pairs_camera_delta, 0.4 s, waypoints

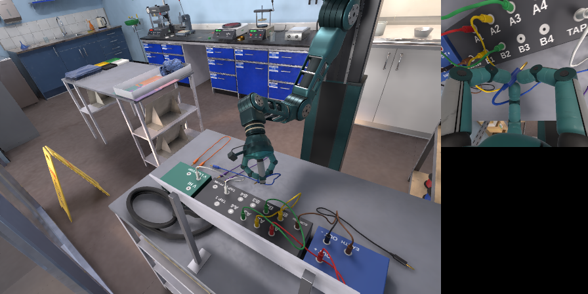R 134 106 727, 18 91 38, 3 -39 92, 11, tips 0 -15 136, 11 7 136, -12 7 136. Base. Camera 1503, -12 -79 -60

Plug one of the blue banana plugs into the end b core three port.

position x=-8 y=+27 z=-6 rotation rx=-3.4 ry=+15.8 rz=-2.4 grip=-11 thumb thumb_x=+0 thumb_y=+3 thumb_z=-2 index index_x=+1 index_y=-1 index_z=+0 middle middle_x=+3 middle_y=-4 middle_z=-3 | base forward=+0 left=+0 turn_left=+0.0
